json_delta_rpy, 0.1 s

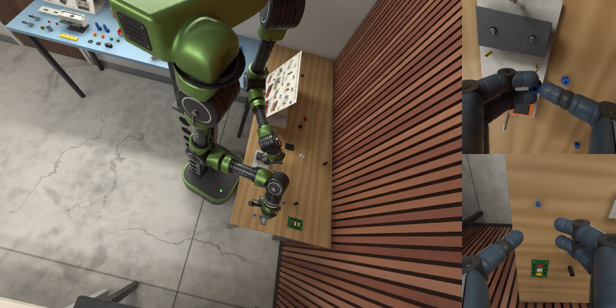R 405 -279 169, 0 0 -100, -41 91 0, 35, tips 0 -27 145, 12 25 146, -12 26 146. L 344 12 59, 0 0 -100, 94 35 0, 1, tips 0 9 129, 12 -9 130, -12 -9 131. Base. Camera 254 -494 1069, -11 39 -91, 86 50 11

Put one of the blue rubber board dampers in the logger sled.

{"left": {"grip": 0.00}}
